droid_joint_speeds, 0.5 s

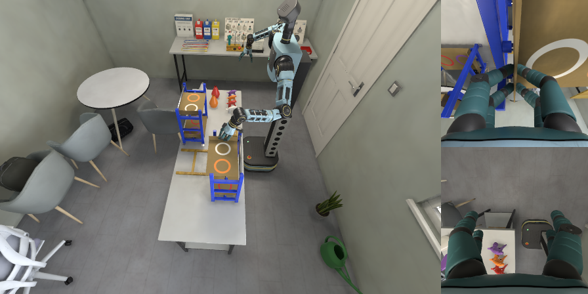R joints 87 119 -113 115 -110 62 2, 252 -559 276, 8 -15 -99, -100 0 -8, 112, tips 19 -66 131, 19 66 131, -19 66 131, -19 -66 131. L joints -4 54 27 87 58 -81 -108, 456 588 343, 43 3 -90, -1 100 3, 0, tips 18 6 130, 19 -6 130, -19 -6 130, -19 7 130. Torso joints 936. Base. Camera 443 1361 1262, 2 -60 -80, -100 -4 1

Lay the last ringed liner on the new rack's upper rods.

[0.00, 0.00, 0.00, 0.00, 0.00, 0.00, 0.00, 0.00, 0.000, 0.000, 0.000, 0.000, 0.000, 0.000, 0.000, 0.000, 0.000, 0.000, 0.000, 0.000, -0.19, -0.07, 0.19, 0.13, 0.00, -0.03, -0.03, 1.00, 0.000, 0.000, 0.000, 0.000, 0.000, 0.000, 0.000, 0.000, 0.000, 0.000, 0.000, 0.000, 0.000, 0.000, 0.000, 0.000]
